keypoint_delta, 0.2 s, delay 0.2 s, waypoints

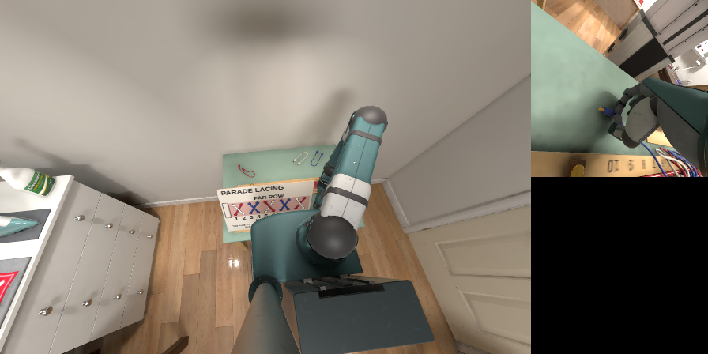R 284 956 319, -10 99 3, -29 0 -96, 0, tips 18 35 106, 21 49 107, 6 43 67. Base. Head -6 63. Camera 965, 0 89 45, 100 0 0

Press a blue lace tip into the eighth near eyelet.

R500480500500500500500500500t500504499i499496498m500501497 B500500500
